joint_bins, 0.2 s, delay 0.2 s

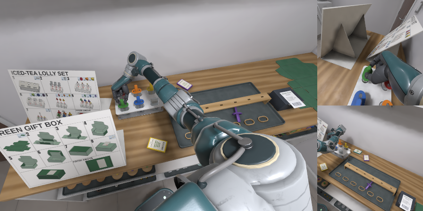R joints 46 20 -19 51 73 -96 -54, 584 -136 1006, -38 20 -90, 39 92 4, 4, tips 16 33 124, 16 60 125, 7 45 63, -10 43 56, -22 42 51. Torso joints 879. Base. Head -34 54. Camera 114 -45 1590, 48 -33 -82, -57 -82 0

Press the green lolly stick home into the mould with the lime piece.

128 128 128 126 128 128 127 0 127 127 129 128 128 128 128 128 128 128 128 128 128 128 128 128 128 128 128 128 128
